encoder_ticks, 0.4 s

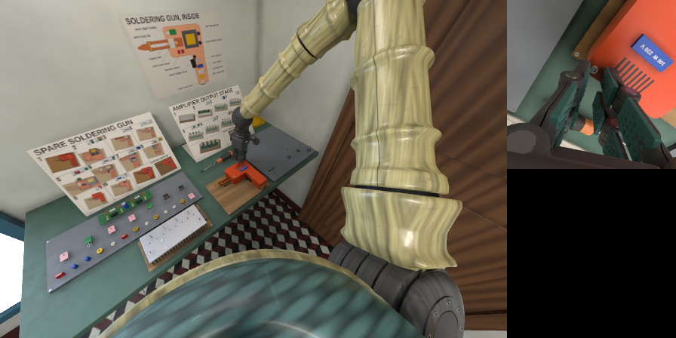R joints 136 27 16 112 -54 -31 5, 712 -254 873, 11 7 -99, -58 82 0, 16. Torso joints 605. Base. Head -27 47. Camera 121 -36 1454, 61 -30 -73, -45 -89 0
3590,2352,2228,3320,1429,1690,2104,16,605,0,0,2048,1746,2582

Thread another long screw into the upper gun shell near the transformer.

3522,2483,2364,3302,1360,1544,1578,16,607,0,0,2048,1748,2581
